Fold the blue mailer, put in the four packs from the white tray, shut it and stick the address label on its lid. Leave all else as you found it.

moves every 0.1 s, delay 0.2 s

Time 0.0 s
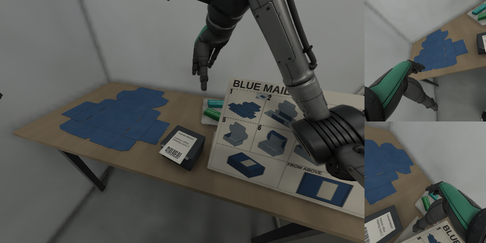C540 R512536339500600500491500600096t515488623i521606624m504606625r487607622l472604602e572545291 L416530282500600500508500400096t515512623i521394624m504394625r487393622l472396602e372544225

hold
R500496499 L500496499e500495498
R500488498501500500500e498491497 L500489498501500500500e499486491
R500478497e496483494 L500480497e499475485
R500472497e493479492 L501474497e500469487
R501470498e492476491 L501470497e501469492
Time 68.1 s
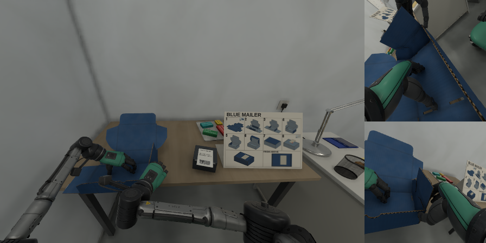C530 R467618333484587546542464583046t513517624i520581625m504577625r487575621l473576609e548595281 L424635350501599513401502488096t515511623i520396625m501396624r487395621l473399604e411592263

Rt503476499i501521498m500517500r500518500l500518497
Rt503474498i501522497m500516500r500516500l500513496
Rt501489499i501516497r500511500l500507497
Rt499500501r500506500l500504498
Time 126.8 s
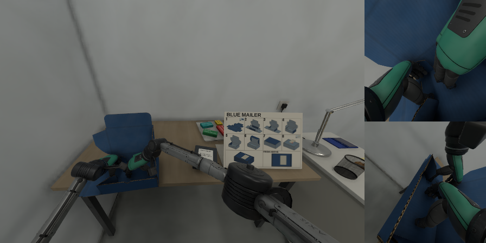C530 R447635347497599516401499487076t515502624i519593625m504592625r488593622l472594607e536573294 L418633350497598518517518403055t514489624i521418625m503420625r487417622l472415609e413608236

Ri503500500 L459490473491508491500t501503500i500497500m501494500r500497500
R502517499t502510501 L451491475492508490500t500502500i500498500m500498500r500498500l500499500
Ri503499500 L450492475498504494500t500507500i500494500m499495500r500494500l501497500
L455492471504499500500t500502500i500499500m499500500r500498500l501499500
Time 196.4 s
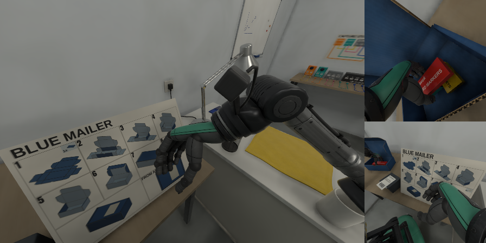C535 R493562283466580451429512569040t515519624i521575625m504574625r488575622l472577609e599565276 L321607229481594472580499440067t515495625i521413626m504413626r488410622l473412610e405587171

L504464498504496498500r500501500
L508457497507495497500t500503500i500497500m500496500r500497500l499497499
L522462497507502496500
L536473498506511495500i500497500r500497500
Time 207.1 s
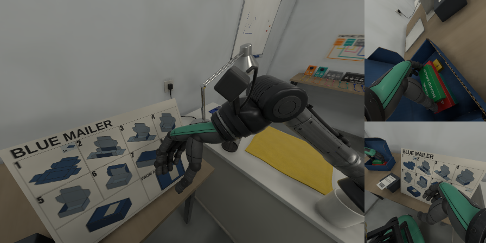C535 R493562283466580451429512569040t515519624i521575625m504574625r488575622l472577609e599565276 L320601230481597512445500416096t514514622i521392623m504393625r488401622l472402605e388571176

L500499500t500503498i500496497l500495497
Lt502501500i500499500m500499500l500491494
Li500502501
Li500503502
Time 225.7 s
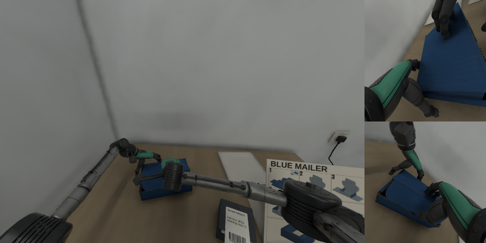C527 R482620342496598518482482597058t516523623i521594624m504597623r487592621l472579609e573581292 L453638369506600493423501436096t515522617i520383617m504383619r488383616l472387596e423589276

R500503500t500503500r500499500l501499500
Rm500498500l501498500
Rm500497500
Ri500497500r500499500
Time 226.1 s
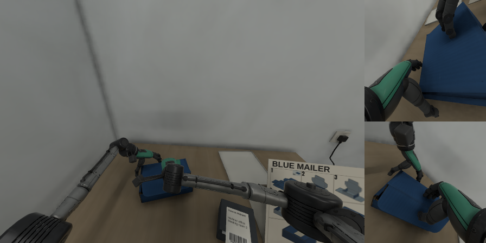C527 R483620342496598519482481596046t515520624i521580625m504583625r488589622l472579609e573581291 L454638368506600493423501437096t515522617i521384618m504383619r488383616l472387596e423588275

Rl500499500
Rt501503500i500499500m500498500 L500501498500499500500
Rt500501500i500501500m500501500l500501500 L499501493500497500500
R500499500497500500500t500499500i500502500m500502500r500501500 L499501490500496500500
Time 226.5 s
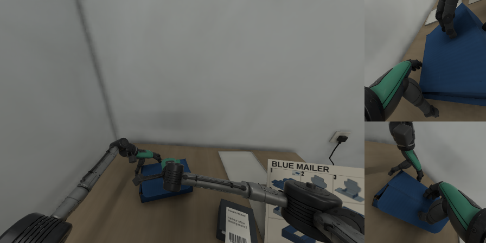C527 R483620342496598518482482597045t515521624i521579625m504582625r487588621l473577609e573581291 L454638368506600493423501437096t515522617i521384618m504383619r488383616l472387596e423589274

R501495502492499498500t500499500i500503500m500503500r500503500l500503500 L499501493
R501490503487498497500t500498500i500503500m500503500r500504500l500503500
R502487504484497497500t500497500i500503500m500503500r500504500l500503500
R501487504484498498500t500497500i500503500r500502500l500503500 Li501500500
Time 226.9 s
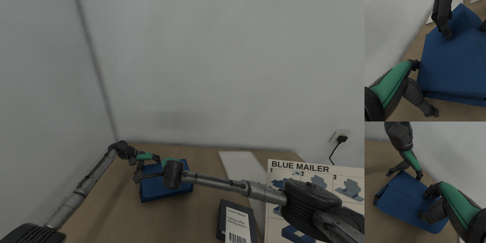C527 R483619342498599511481489598049t515519624i521581625m504584625r487589621l473579609e572579292 L453638365507600494425501434096t515522617i521384618m504383619r488383616l472387596e421592271

R501486504486498498500i500502500r500499500
R500486503488499497500r500497500l500501500e490486508
R500484502489499497500r500496500
R500485502492500498500r500495500
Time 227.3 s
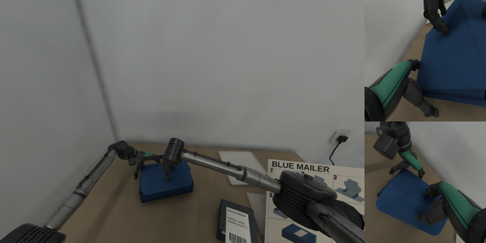C527 R483614343501600490478510597055t515516624i521585625m504587625r487591621l473582609e568575295 L453638365507600493425501434096t515522617i521383618m504383619r488383616l472387596e421591271

R499491501495500499500i500499500m500499500r500495500
Rr500496500 Li500501499
hold
Rm500499500
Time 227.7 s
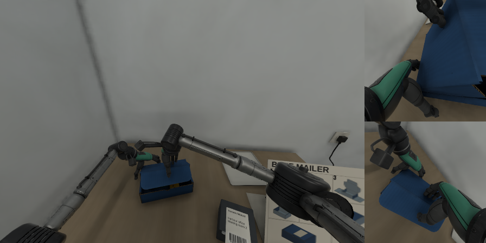C527 R483610343504598481478520596055t515516624i521585625m504587625r487586621l473582609e565572297 L453639365507600493425501434096t515522617i521383618m504383619r488383616l472387596e422592271

Rm500498500 Li500499500
hold
L500499499
hold
L500499499
hold
Li500501501
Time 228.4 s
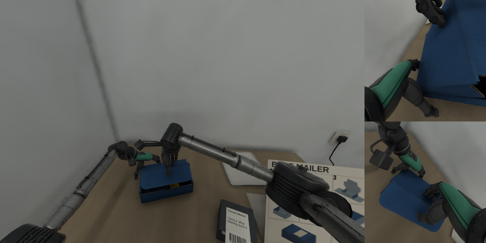C527 R483610343504598481478520596054t515516624i521585625m504586625r487584621l473582609e565572297 L453638365507600493425500434096t515522617i521383617m504383619r488383616l472387596e421592271

hold
R501500499501500501500
R501502499506500502500
R501504498512500503500
R500506497517500503500i500499500
R500508498518500504500i500498500
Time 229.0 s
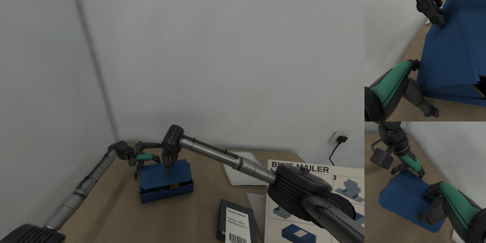C527 R483610343502599489478511597054t515516624i521584625m504585625r487584621l473582609e568573296 L453638365507600493425501434096t515522617i521384618m504383619r488383616l472387596e421592271

R499510501517500504500
R499512505516500504500
R498513509512500503500m500499500 Li501501501
R498514511508500502500t500503500m500498500
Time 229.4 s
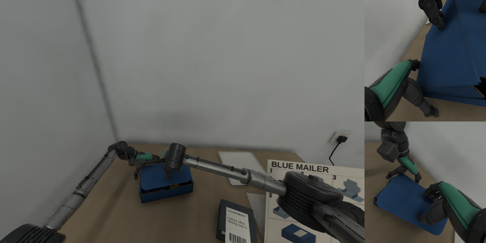C527 R483614344496599512478487597055t515514624i521583625m504585625r487584621l473582609e573577293 L453638365507600493425501434096t515522617i521384618m504383619r488383616l472387596e421592271

R497512513503500501500
R496511512499500500500t500505500e493499503 Li501501500
R497508509497500499500
Rt501507499
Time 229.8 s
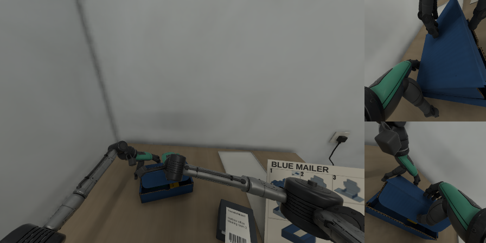C527 R482619349494598518478482596056t514512624i521583625m504583625r487584621l473582609e572579292 L453638365507600493425501433096t515522617i521383618m504383619r488383616l472387596e421592271

R500501502500500500500t501508499 Li502501500
R500499502
Rt502509500
hold
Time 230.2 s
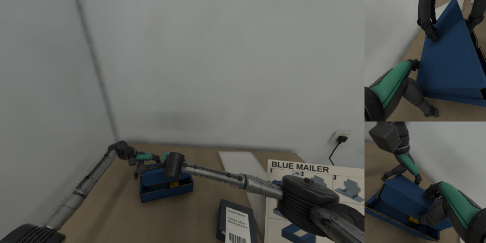C527 R481620350495599516477483596055t514514624i521583625m504583625r487584621l473582609e571579293 L453638365507600493426500433096t515522617i520384618m504383619r488383616l472387596e421592271

Rt502509500
Li503500501
Rt502508499
Rt502508499
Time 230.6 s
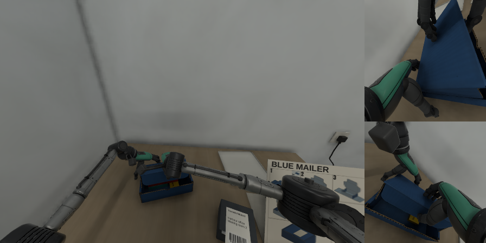C527 R481619350495599516477483596053t514515624i521583625m504583625r487584621l473582609e571579293 L453638365507600493426500433096t515522617i520384618m504383619r488383616l472387596e421592271

hold
R500505500503500501500
R501510497506500502500 Li503502501
R501514495509500502500
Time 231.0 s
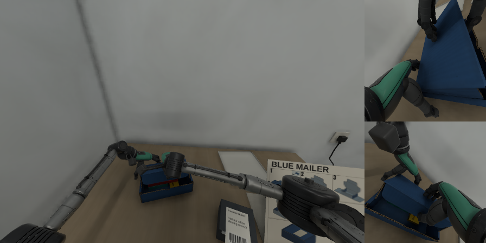C527 R481620350495598517478482596051t515517624i521583625m504583625r487584621l473582609e572579292 L453638365507600493426500433096t515522617i521383618m504383619r488383616l472387596e421592271

R502515495510500502500t502506500
R501514495508500502500m500499500
R501511495505500501500 Li502502501
R503506491499500500500m500498500
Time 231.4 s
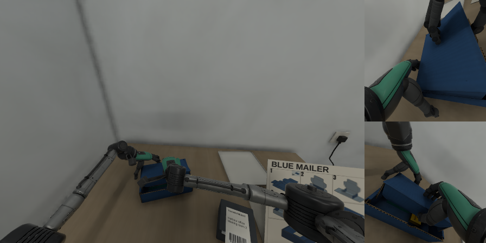C527 R482624348492595529478470593052t515517624i521583625m504584625r487584621l473582609e574583289 L453638365507600493426501433096t515522617i521383618m504383619r488383616l472387596e421592271

R504502486493500499500t502506499
R505500485488500497500m500495500
R504501487485500496500m500492500 Li499500500
R502504489484500496500i499495500m500491500e496493506 Li498499499
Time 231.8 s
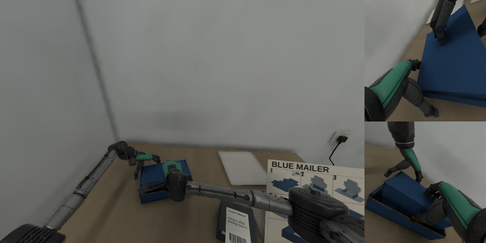C527 R483625343493597524477475594057t516516624i521586625m504588625r487584621l473582609e576583288 L453638365507600493425500433096t515522617i523385619m504383619r488383616l472387596e421592271

R502507490484500496500m500489500e494494506
R502510491487500497500t500507499i500496500m500489499
R502510493491500498500t499504500i501500500m500492499
R501509494t498497500
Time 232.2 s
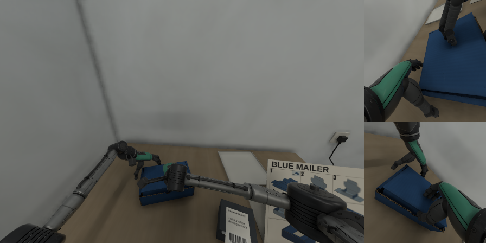C527 R484628339498600505477494597045t517521624i521581625m504581625r487584621l473582609e574582290 L453638365507600493425501434096t515522617i521384618m504383619r488383616l472387596e421592271

R500506496t498495501i500501500m500499500
R500504498t499494500m500504500
Rm500506500
Rt500498500
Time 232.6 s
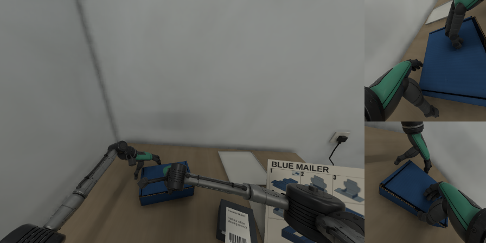C527 R484630337498600502477498597048t515518624i521584625m504578625r487584621l473582609e574582290 L453638365507600493425501434096t515522617i521384618m504383619r488383616l472387596e421592271

R500503499
hold
R501496499t500497500i501500500m500503501r500501500l500503500 L494494501t500499501r500501501l499500500
R501481499t500495500l500504500 L481482502t500495503i500502501m500502501l499500500
R506464500t500494500 L470471500t500497502i500503502m500503502r500503502l500502502
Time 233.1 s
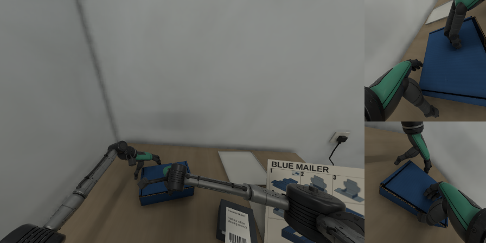C527 R484630337498600502477497597052t515516624i521584625m504582625r487584621l473583609e574582290 L453638365507600493425501434096t515522617i521384618m504383619r488383616l472387596e421592271

R516453500499499500500i499501500e515480506 L466466495t500492503i500504502m500503501
R526451500e523477503 L473471490502498499500t500502499i500499500m500501501l500502501
R531452501499498500500e527477499 L486481487506493495500t500500499i499500500r500502501
R533453501499497500500m500499500 L497492484510489492500t500492502i500505502m500503501r500503502l500502501
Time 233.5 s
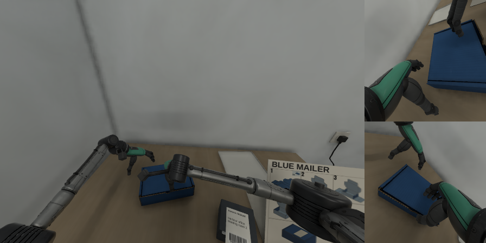C527 R489616337498600501476498597059t515510624i521584625m504585626r487585621l473586609e580576291 L442627364507600494425501433096t515517620i521387620m504386621r488386617l472389598e414589269

R533453500499496499500 L501499483512487491500t500499501i500504502m500503502
R531452499499496499500 L502501481512486492500t500499501i501503502m500504502r500503501l500502502
R530452500499496499500 L502502479512486492500t500503499i500497499m500499500
R530452500499497500500 L502500476513487493500t500491502i500503501m500503500r500502501l500502502
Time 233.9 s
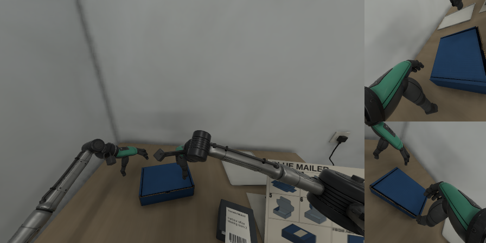C527 R501597337499600500472499596060t515510624i521584625m504584626r487585621l473586609e590568289 L440624359516598510437518425096t515514621i521390621m504389622r488388619l472391599e408599254

R532452499499497500500 L503499474513487493500t500499502i500502502m500502502
R532453498499497499500e519477492 L503498470513487494500t500496502i500503502m500502501r500502502l500502501
R532455498499497499500e517477492 L503499467514487494500t500505499i500499500m500499501r500501501
R531454499499498500500e516479491 L503500465515487495500t501499501i500503501m500501500r500502501l500502501
